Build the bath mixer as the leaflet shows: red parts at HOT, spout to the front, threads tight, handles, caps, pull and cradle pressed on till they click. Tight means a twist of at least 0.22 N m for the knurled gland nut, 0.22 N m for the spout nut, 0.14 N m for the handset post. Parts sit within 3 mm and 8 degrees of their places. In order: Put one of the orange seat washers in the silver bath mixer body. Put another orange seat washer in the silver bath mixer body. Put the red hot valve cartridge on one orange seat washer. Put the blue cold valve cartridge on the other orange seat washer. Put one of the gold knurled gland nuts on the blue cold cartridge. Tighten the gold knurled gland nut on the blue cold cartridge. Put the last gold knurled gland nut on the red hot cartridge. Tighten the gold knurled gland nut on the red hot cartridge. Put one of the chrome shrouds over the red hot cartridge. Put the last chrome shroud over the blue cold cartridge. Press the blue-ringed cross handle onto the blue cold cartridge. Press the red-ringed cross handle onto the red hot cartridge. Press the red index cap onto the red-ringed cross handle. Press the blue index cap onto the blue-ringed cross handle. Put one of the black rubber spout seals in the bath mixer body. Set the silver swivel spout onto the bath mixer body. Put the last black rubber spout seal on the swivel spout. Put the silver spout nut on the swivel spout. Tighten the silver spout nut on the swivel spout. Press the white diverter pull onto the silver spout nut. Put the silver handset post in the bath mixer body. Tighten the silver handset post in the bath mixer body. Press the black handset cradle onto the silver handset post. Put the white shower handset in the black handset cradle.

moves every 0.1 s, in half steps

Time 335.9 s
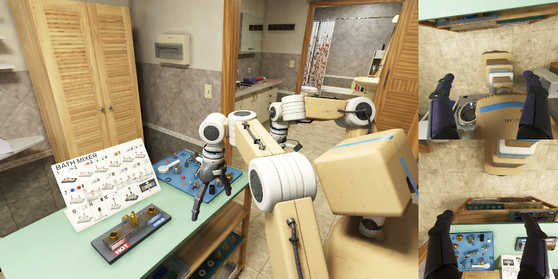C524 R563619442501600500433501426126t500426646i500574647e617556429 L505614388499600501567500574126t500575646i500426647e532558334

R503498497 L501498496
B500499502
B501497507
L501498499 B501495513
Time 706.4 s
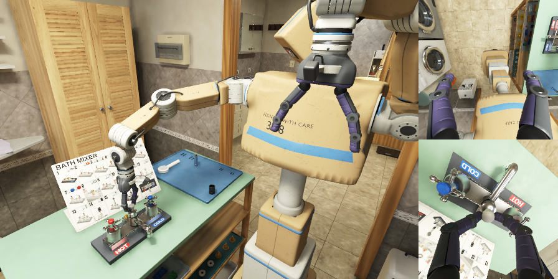C524 R425656435501600501485501401017t500482645i500516645e460561469 L551545355498600498422500562126t500575646i500426647e608488387

hold
R504496502
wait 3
Rt500513495i500479491
R506498501t500504499i500494498
R506500501t500499500i500501500
R506502503t500497500i500503500
Rt500495500i500505500
Rt500493500i500507500
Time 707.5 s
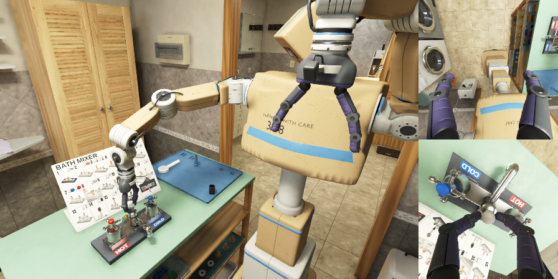C524 R425657435501600501485501401026t500478645i500521645e460562469 L551545355498600498422500562126t500575646i500426647e608488387

Ri500506501
Rt500497501
hold
R504494502
R504490502
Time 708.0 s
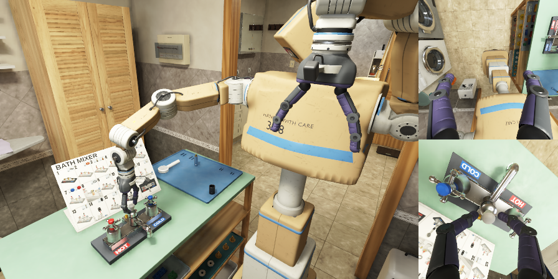C524 R425657435501600501485501401035t500474646i500526646e460562469 L551545355498600498422500562126t500575646i500426647e608488387

R506476501
R509462509
R518456536500506500500
R530456563500510500500t500499500i500501500
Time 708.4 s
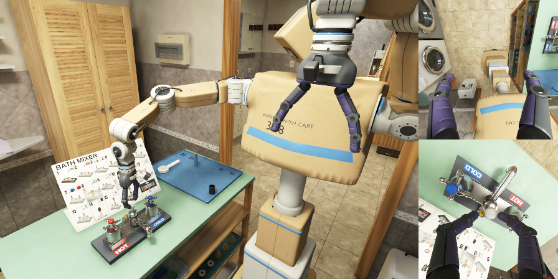C524 R426651438500600501483501401035t500474646i500526646e458557476 L551545355498600498422500562126t500575646i500426647e608488387

R541472588500514500500
R546488599500516498500
R546496603500516498500
R546498603500516498500
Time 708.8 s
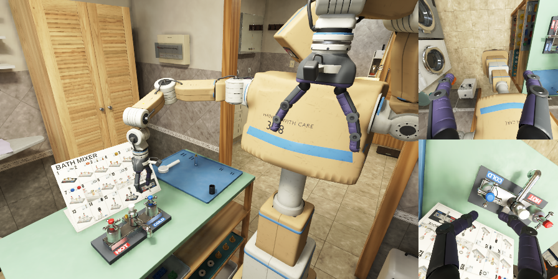C524 R434648458500600500473500404037t500473646i500526646e457555501 L551545356498600498422500562126t500575646i500426647e608488387

R544502602500516498500
R542504602502516498500
R542504602502516498500
R544504602500516498500
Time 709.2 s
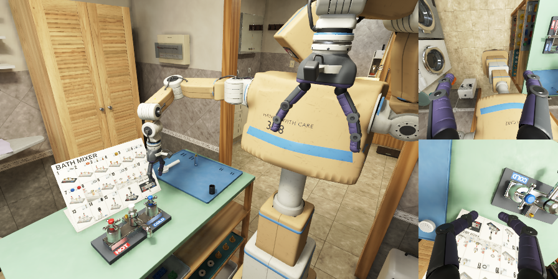C524 R443649479500600501461501408037t500473646i500526646e464555522 L551545355498600498422500562126t500575646i500426647e608488387

R544502602500516500500
R544502602500516500500e560496580
R542502602500516500500e567498575
R542506602500516498500e570500568
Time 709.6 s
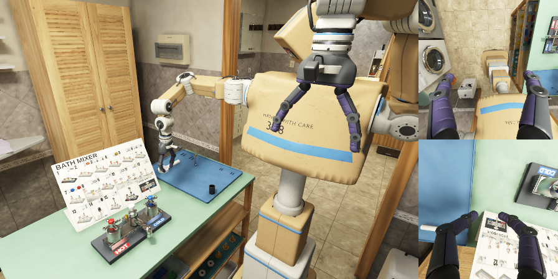C524 R451650501500600500451500413037t500473646i500526646e477554541 L551545355498600498421500562126t500575646i500426647e608488387

R546508603500516498500e574496564
R548508603502514500500e577492555
R546508603502516500500e578494547
R544510602500516500500
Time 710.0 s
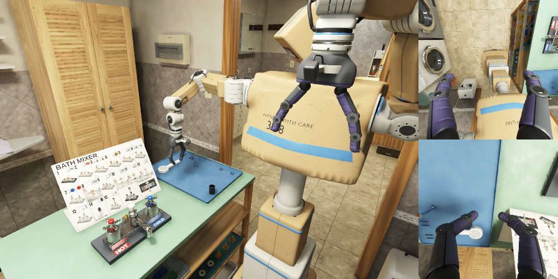C524 R461652523501600500441501419037t500473646i500526646e495553553 L551545355498600498421500562126t500575646i500426647e608488387

R544512600500516500500
R544512598500514500500
R544512598500514500500
R544512602502516502500e558498517
